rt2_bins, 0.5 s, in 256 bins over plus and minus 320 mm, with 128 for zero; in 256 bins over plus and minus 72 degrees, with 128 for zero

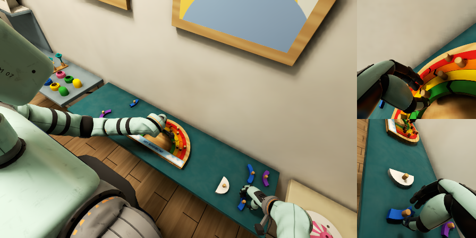R 385 -465 44, 0 0 -100, 71 71 0, 27, tips 12 20 105, 20 59 106, 5 58 106. L 488 -4 42, 11 10 -99, -92 -36 -14, 24, tips 12 -20 105, 21 -57 106, 5 -56 105. Base. Camera 70 -300 707, 58 29 -76, 53 -85 8

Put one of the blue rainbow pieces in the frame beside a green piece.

0 128 128 128 128 128 128 171 128 128 128 128 128 128 128 128 128 132 139 138 127 128 134 172 128 128 128 128 128 128 128 128 128 128 128 128
